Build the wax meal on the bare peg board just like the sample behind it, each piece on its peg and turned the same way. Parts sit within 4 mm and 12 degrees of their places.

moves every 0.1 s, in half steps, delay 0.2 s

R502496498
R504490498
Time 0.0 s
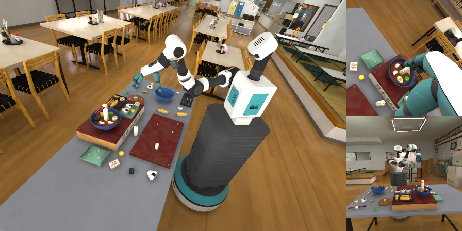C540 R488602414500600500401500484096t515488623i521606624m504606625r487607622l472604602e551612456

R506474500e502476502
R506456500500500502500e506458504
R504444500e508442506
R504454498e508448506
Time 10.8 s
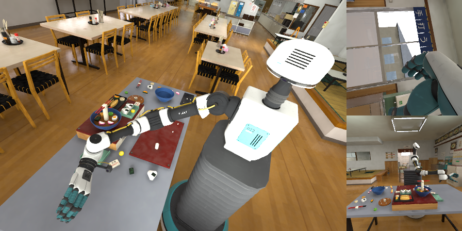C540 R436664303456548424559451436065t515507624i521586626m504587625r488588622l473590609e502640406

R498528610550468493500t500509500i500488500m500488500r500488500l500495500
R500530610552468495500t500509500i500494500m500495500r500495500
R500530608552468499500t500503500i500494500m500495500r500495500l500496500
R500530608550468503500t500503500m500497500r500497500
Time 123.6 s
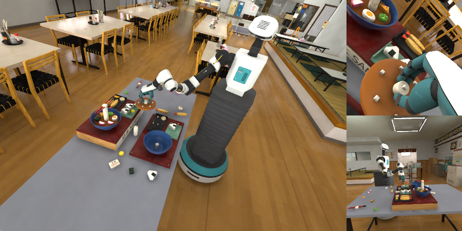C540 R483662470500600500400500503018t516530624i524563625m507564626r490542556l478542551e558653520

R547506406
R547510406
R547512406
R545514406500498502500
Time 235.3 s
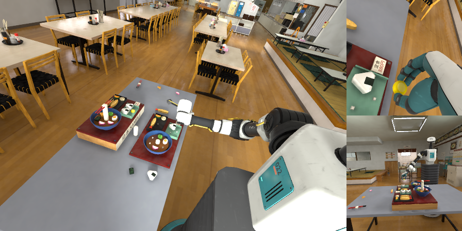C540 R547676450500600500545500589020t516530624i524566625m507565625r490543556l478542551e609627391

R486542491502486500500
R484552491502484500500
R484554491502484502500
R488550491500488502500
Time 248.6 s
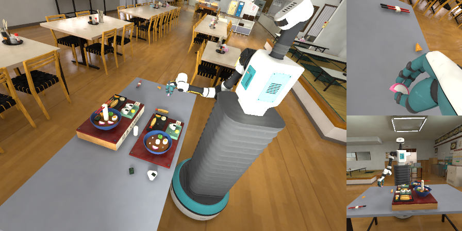C540 R524686542500600500441500581013t515532624i524559626m506561625r490542556l478542551e617645508

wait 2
R500498498
B499500503
B498499510
B495498521
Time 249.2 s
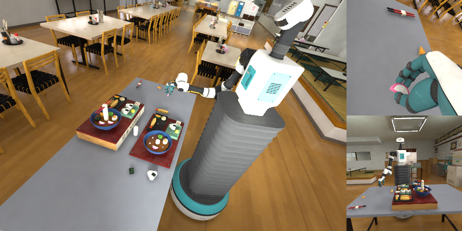C540 R523685541501600500438500579013t515532624i524559626m506561625r490542556l478542551e617646508

B492498534
Ri498490497r500501499 B490498545
B487497555
B485496563
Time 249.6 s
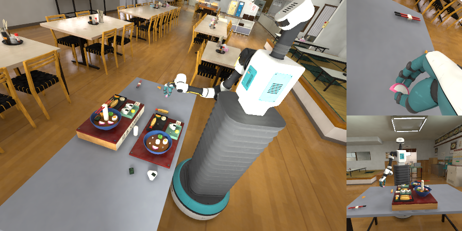C540 R519685536501600500434501575013t515532624i524559626m506561625r490542556l478542551e615646508

B484495571
B483494576
B482494580
B481494582
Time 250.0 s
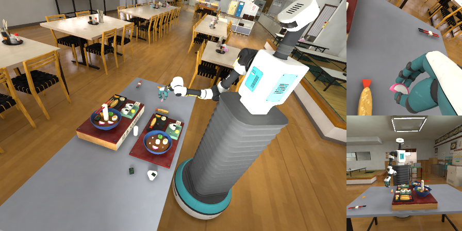C540 R508685513501600500420500560013t515532624i525559626m506561625r490543556l478542551e607646505

B481494583
B481495581
B482495579
B484495573
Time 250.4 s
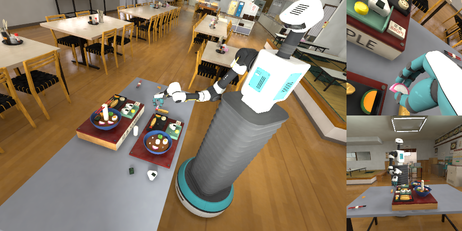C540 R502685485501600500408500540013t515532624i525559626m506561625r490543556l478542551e600646500

B485495566
R500498500498500500500i497489496 B487496559
R500498500 B489497548
B491498537
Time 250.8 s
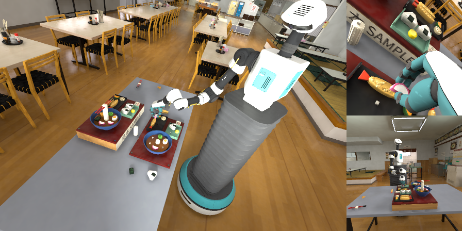C540 R502685460501600500402500520013t515532624i525559626m506561625r490543556l478542551e595646495

B493499527
B497499515
hold
hold
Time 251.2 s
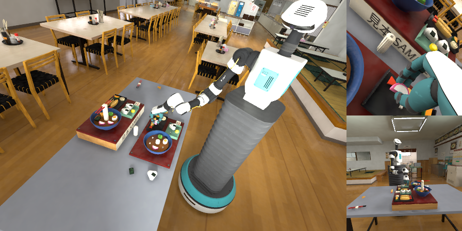C540 R504685449501600500401501511013t515532624i524559626m506561625r490543556l478542551e593645493

R500498498
hold
hold
R504488492500492500500
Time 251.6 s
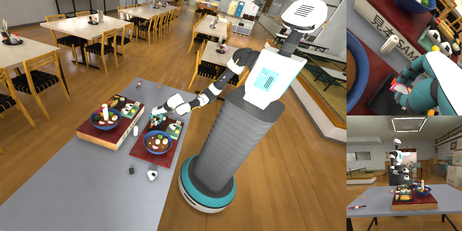C540 R503685448501600500401501510013t515532624i524559626m506561625r490543556l478542551e593645493

R507482482500484500500
R512478467500472502500
R516478453500460502500
R523478439500448500500
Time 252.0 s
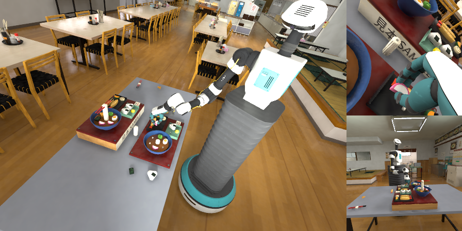C540 R504684447501600500400501505013t515532624i524559626m506561625r490543556l478542551e593645493

R526478427500438500500
R528482421498432500500
R526484419498430502500
R528488421498430502500
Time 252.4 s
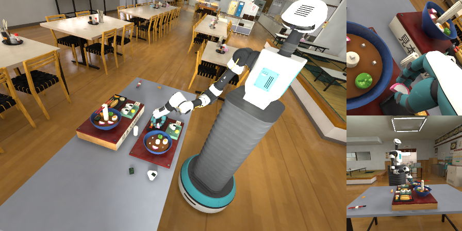C540 R508680435500600500404500472013t515532624i524559626m506561625r490543556l478542551e594646490

R528490421498430500500
R528494423498432500500
R526496423498432500500
R526504429498438500500
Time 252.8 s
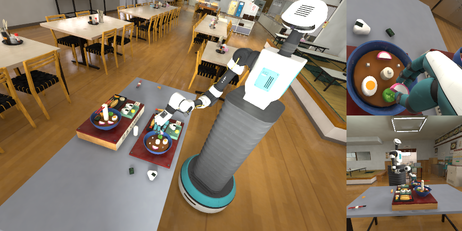C540 R514678418500600499433499426013t515532624i524559626m506561625r490543556l478542551e591645482

R521508439498444500500t501517495
R516520457498460500500
R511528473500474500500
R509528486
